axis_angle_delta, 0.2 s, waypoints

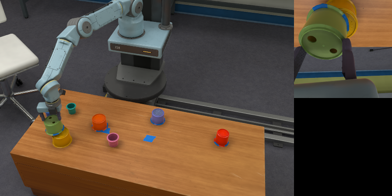R 743 -156 535, 1 6 -100, -26 96 5, 67. Base. Camera 1645 521 1582, -73 -19 -66, -26 97 0

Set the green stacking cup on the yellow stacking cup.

position: 0.3 1.7 -0.2; rotation: 0.96 -0.28 -0.02 1.6; gripper: 6.6
